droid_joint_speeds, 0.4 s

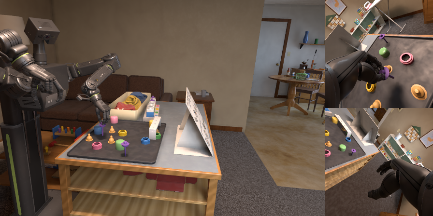R joints 30 127 -24 102 138 -59 -26, 384 -474 332, 0 0 -100, 96 29 0, 56, tips 13 5 105, 20 74 105, 5 74 105, -9 34 55, -18 33 50. L joints 109 13 -111 123 56 -67 99, 410 -64 109, 0 0 -100, -93 38 0, 7, tips 13 -29 105, 20 -51 105, 5 -48 105, -8 -34 51, -18 -33 46. Torso joints 668. Base. Camera 839 -1154 521, -10 96 -27, 99 11 4

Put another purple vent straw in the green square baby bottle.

[0.00, 0.00, -0.01, 0.00, 0.00, 0.00, 0.00, 0.30, 0.000, 0.000, 0.000, 0.000, 0.000, 0.000, 0.000, 0.000, 0.000, 0.000, 0.000, 0.000, 0.000, 0.000, 0.000, 0.19, 0.75, -0.08, 0.16, 0.19, 0.24, -0.62, 1.00, -0.001, -0.009, -0.003, -0.002, 0.006, 0.000, -0.001, 0.006, -0.003, 0.000, 0.000, -0.005, -0.002, 0.002, -0.003, 0.001, 0.000, 0.000, 0.000]
